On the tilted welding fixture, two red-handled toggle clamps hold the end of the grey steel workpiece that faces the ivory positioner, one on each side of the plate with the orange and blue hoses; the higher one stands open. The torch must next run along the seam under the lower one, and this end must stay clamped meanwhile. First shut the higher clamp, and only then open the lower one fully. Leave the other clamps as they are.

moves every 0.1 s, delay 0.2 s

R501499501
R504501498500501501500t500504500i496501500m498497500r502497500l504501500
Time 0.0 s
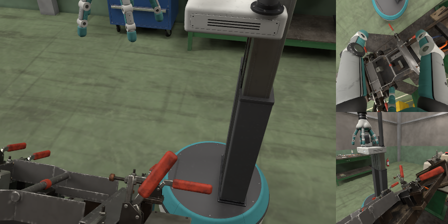C541 R473573410500600500481500402158t500410647i585472647m553573647r447573647l415472647e532475486

R509505492499501502500t500507500i493502500m496494500r504494500l507502500
R515509485499502504500t500510500i491503500m494492500r506492500l509503500
R521512478498504506500t500510500i491503500m494492500r506492500l509503500
R525515471498505508500t500508500i490503500m494492500r506492500l510503500
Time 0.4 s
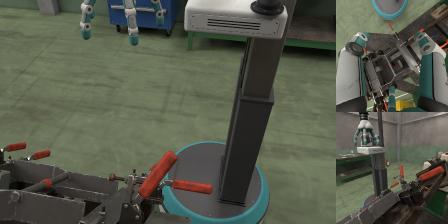C541 R475575408498600500479499402152t500416647i580474647m550568647r450568647l420474647e532475486

R529517466498505509500t500506500i490503500m494492500r506492500l510503500
R531519463497505509500t500505500i490504500m494491500r506491500l510504500
R530520464497506509500t500506500i490504500m494491500r506491500l510504500
R529521465497506509500t500507500i490504500m494491500r507491500l510504500
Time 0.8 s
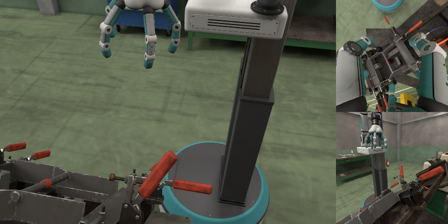C541 R486582394486599498472494404128t500426647i568478647m542558647r458558647l432478647e534476480

R528521465496505509500t500508500i489503500m493491500r507491500l511503500
R528521465497505509500t500508500i489503500m493491500r507491500l511503500
R526521464497506509500t500508500i489503500m493491500r507491500l511503500
R523524463497506509500t500508500i489504500m493491500r507491500l511504500
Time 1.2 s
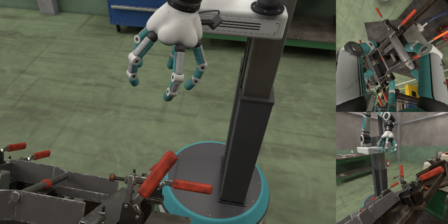C541 R498591377472596496466486407104t500435647i555482647m534547647r466547647l445482647e537480468

R521527464497505508500t500508500i490504500m493491500r506491500l510504500
R516530468497505508500t500509500i495502500m497496500r503495500l505502500
R509531472497505508500t500510500i496501500m498496500r502496500l504501500
R500529478497504506500t500511500
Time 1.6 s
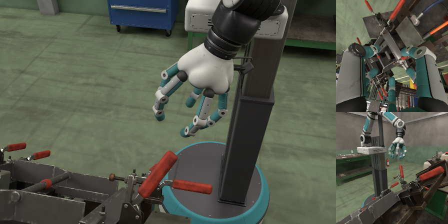C541 R508603361459591496460478411080t500446647i543486647m526536647r474536647l457486647e542490452

R492524485498502504500t500503499i493502498m496494498r504495498l507502498
R488517492t500509497i485505495m490487495r510487495l515505495
R489512497t500501500i499500500m499500500r501500500l501500500
R493506499t500501500i505498501m503505501r497505501l495498501
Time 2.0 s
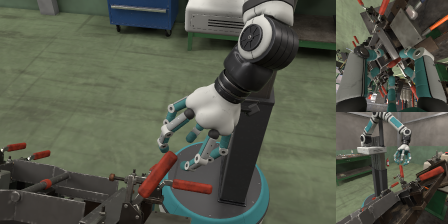C541 R507615352451587496458473414067t500455647i538488646m524532646r477532646l462488646e544501440

R497502501t500499501m505507502r495507502
Ri504499501l496499501
hold
hold
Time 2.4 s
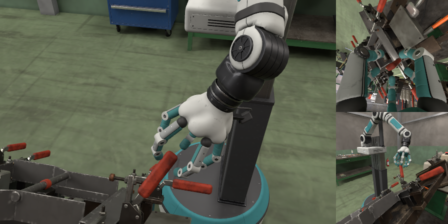C541 R505617351451587496458472414067t500458646i539487646m524533646r476533646l461487646e542504438

hold
hold
R499498502
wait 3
R497500501t500503500i496501500m498497500r502497500l504501500
R495502500t500507500i493502500m496495500r504495500l507502500
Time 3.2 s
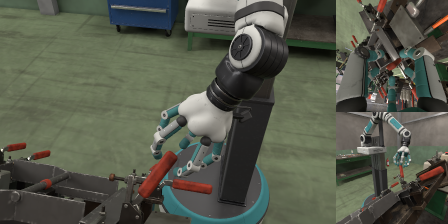C541 R505617351451587496458472414067t500458646i540487647m524534646r476534646l460487647e542504438

R493504499t500510500i490503500m494492500r506492500l510503500
R492505499499500500500t500511500i489504500m494491500r506491500l511504500
R493504499t500511500i489504500m493491500r507491500l511504500
R495502500t500511500i489504500m493491500r507490500l511504500
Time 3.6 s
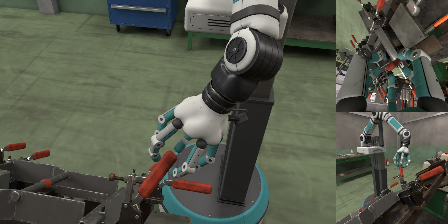C541 R502619350451587495458472414052t500467646i532489647m520528646r480528646l468489647e541505437

R498501500t500511500i489504500m493490500r507490500l511504500
Rt500511500i488504500m493490500r507490500l512504500
Rt500508500i497501499m495492500l506502499
Rt500503497i490503494m495493495r505493495l509503494
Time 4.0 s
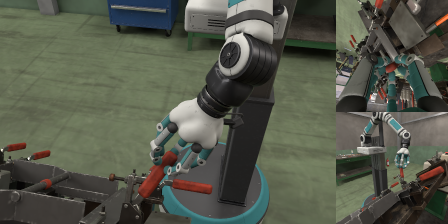C541 R501620349451587495458471414026t500480647i521494648m512518647r488517647l480494647e540506436

Rt500511491i478507485m488483486r511484486l521506485
R500501501t500519485i469509477m482475476r516476478l530509477
R504500500t500519487m482476478
R509502498501501501500i471509479r517478480l528509479
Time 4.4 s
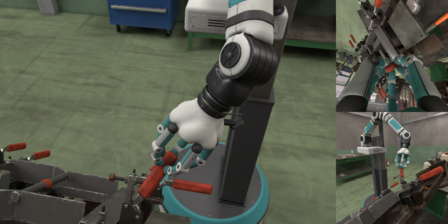C541 R501620349451587494458471414022t500482646i519494647m512516647r489515646l482494647e540506436

R516505495501503502500i472509480m483477480
R522509490501504503500r517478481l528509480
R526515483502504504500i470509479m497480489
R527520478502505504500i469507479m500481491l526511481
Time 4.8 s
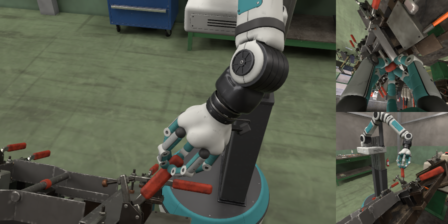C541 R505621347448585495457469415018t500482645i519495647m502514642r488514645l483494646e542508435

R524525475502505503500i468506477m503483493r519481483l525513482
R518528475502504502500i465504475m504484493r519483484l522515483
R512527478501504501500i464502475m504485494r519485486l520517484
R508525482500503500500i464506475m493483487r518483485l522514483
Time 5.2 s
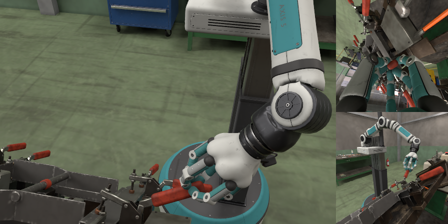C541 R515629337440580502454467417016t500480646i524498649m502511641r487510643l486490644e549524426

R505521486500501499500
R502517491
R501511497499499495500
R500509499
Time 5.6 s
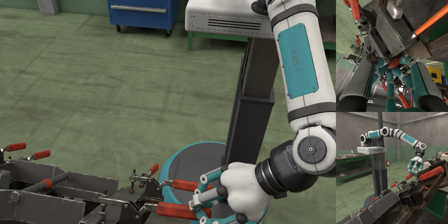C541 R517636330435575507452466419015t500479647i528502650m501509640r487509641l487489643e553546419

hold
hold
R500506502i461503476m494487490r518485488l522515485
R501505503t500512492i470500483m500495496r511494495l512511492
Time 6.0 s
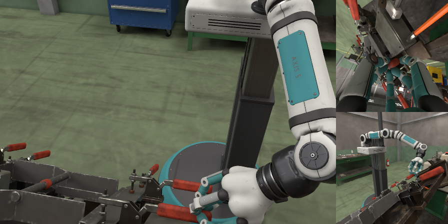C541 R518637329435575508451466420015t500479647i529502650m501509640r486509641l487489643e553550419

R501504503t500494498i492493494m513512504r499511503l491503501
R502503503t500484500i508488497m518519506r488522506l476498504
R506499504t500483500i512486497m523524507r486525506l472497504
R511492505t500484502i514487499m515517504r490518504l478496503
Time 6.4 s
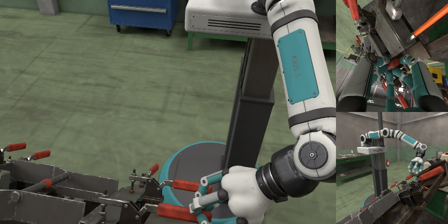C541 R518637329435576507451466420023t500476645i530502648m506513641r486512641l484490643e553549419

R520490509t500492501i508492500r497508501l491498501
R526494515t500497500i502497500
R527502525501501498500i498500500m501501500
R524511534502502497500l501500500
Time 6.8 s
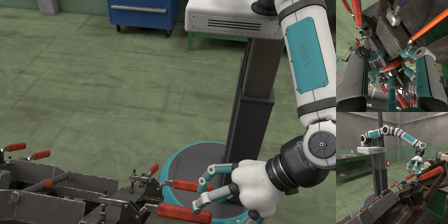C541 R525636332438578505451467419068t500458647i542487646m524534647r475534647l459487647e555542420

R517520539503502497500
R510527540503503497500
R504531539503504497500
R502532538503504498500
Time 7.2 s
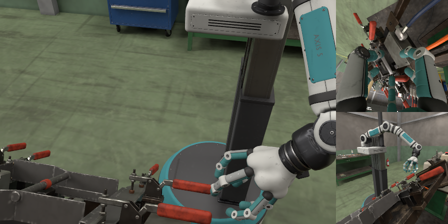C541 R534642346441580509448471420068t500458646i540487646m525534647r475534647l460487647e559533423

R500533537503504500500
R498534536502504502500
R495535531501504502500
R493534525501503502500
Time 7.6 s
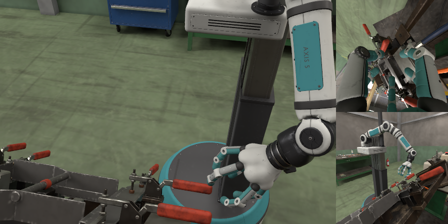C541 R535657362442580516443475422068t500458646i540487646m525534647r475534647l460487647e560532423

R491531516501502502500
R490527509500501502500
R491520504500501501500
R494513502
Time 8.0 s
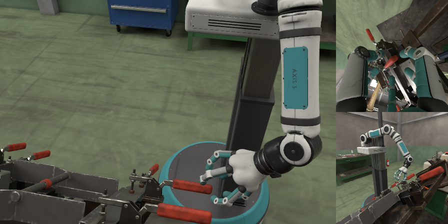C541 R532671371440578520441474424068t500458646i540487646m525534647r475534647l460487647e561540421

R496505501
R498501502
hold
hold
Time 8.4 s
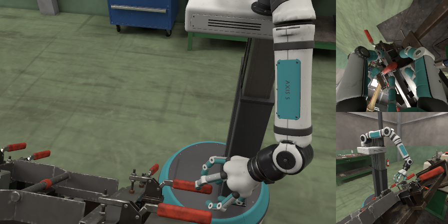C541 R530676372440577520441474424068t500458646i540487646m525534647r475534647l460487647e560546420

R496499501500500501500t500501500i499500500m499498500r501498500l502501500
R493499501500501502500t500505500i496501500m497496500r503496500l505502500
R492500502500502502500t500508500i493502500m495493500r505493500l508503500
R492500502501502502500t500510500i490503500m494491500r507491500l510503500
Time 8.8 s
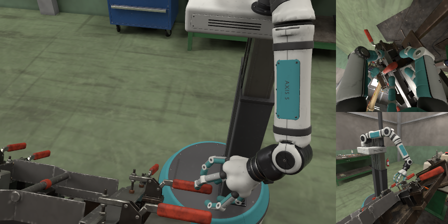C541 R529676372439577520441473424066t500459646i539487646m524533647r476533647l461487647e559546420

R493500501t500511500i489504500m493491500r507491500l511504500
R496501501t500511500i489504500m493490500r507491500l512504500
Rt500511500i498501500m493490499r507491499l512504499
R499499502t500511500i502499499m493490499r507490499l512504499
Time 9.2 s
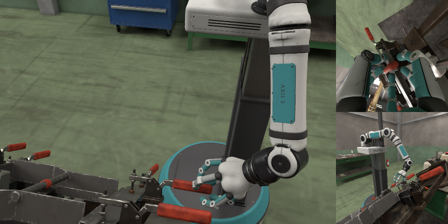C541 R526677372438575522440472425042t500471646i530491647m517524647r483524647l472491647e558548420

Rt500511500i503498499m493490500r502496500l501500499
Rt500503498i491502497m497496497r504494496l507503496
Rt500510492i477507491m490486489r510484489l519507489
Rt500518486i468510483m484478479r516476481l528510481
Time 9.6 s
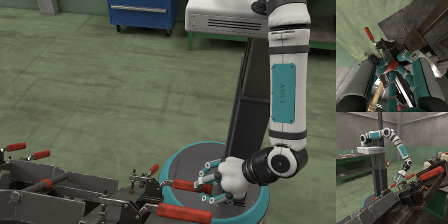C541 R526677372438575522440472425026t500481648i531491647m512516649r487519648l478492648e558548420

R499497505500500498500t500519488i471507484m487480484r513477484
R498493510499498497500t500521487i470504483m487479483r510477485l529512480
R497486516499496494500t500520488i470505482m485479482r510477484l530511480
R494481522499495492500r509478485
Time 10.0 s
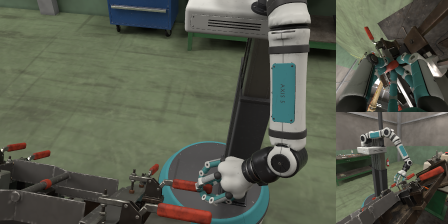C541 R526676373437575522440472425020t500481646i526496646m510514645r495516643l480492646e558547420

R488476526499494490500t500520487l528511480
R482474528500494489500i473505483m483480482r505479487l527510481
R477476528500494489500i474504484r503481488l525509482
R473480527500494490500i475505486m480482483r501482490l525507483
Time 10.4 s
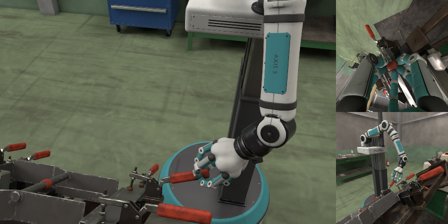C541 R523668380444582512446475419018t500480646i523497645m512512644r499514641l483494645e555531423

R473485523501495492500i477505487m479483483r500483492
R475490519502497493500i479505488m478484484r499484493l526505483
R479495515502499495500r499485493l527503482
R483497512502500497500i482506489m477485483l528502481
